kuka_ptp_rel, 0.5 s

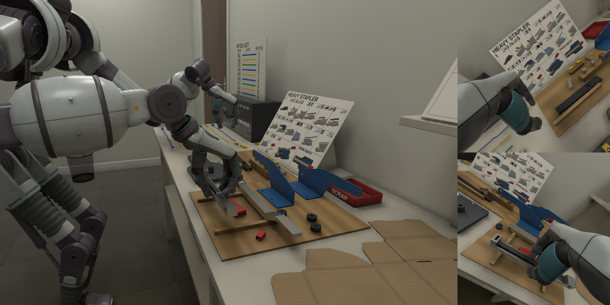R joints 12 68 7 116 60 -57 12, 595 -485 83, 0 0 -100, 98 18 0, 17, tips 22 39 152, 30 76 155, 6 77 154. L joints 62 25 -41 116 20 -99 47, 698 58 135, 0 0 -100, -100 0 0, 18, tips 21 -31 153, 23 -85 155, 8 -55 93. Torso joints 468. Camera 534 -1143 385, 14 95 -30, 99 -14 0

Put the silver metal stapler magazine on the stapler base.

R: PTP_REL {A1 9.75, A2 -3.45, A3 -9.55, A4 6.59, A5 -7.43, A6 -6.42, A7 8.76}
R: GRIP(2.3)
L: PTP_REL {A1 0.48, A2 0.34, A3 -0.51, A4 0.07, A5 0.38, A6 0.06, A7 0.53}
L: GRIP(18.8)
